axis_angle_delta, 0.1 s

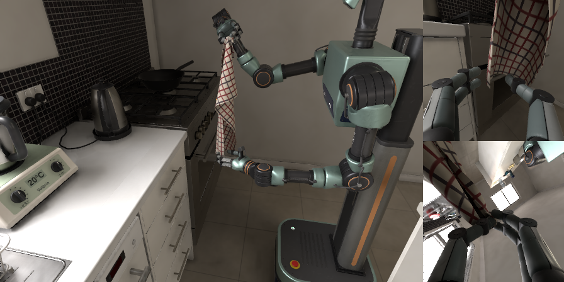R 503 -19 1296, -33 92 -21, -83 -18 53, 0, tips 0 -3 141, 12 4 144, -12 4 144. L 519 39 813, 76 -64 -8, -64 -77 0, 42, tips 0 29 145, 12 -30 146, -12 -30 146. Camera 345 1008 1432, 20 -85 -49, -97 -22 -2

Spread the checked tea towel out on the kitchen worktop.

right position: 0.0 0.1 0.0; rotation: -0.57 -0.75 0.32 0.1; thumb: 0.0 2.0 -1.3; index: 0.0 -1.7 -1.0; middle: 0.0 -1.8 -1.0
left position: 0.3 -0.2 0.0; rotation: 0.64 0.41 -0.65 0.1; gripper: 3.1; thumb: 0.0 -0.5 0.0; index: 0.0 0.6 0.0; middle: 0.0 0.6 0.0
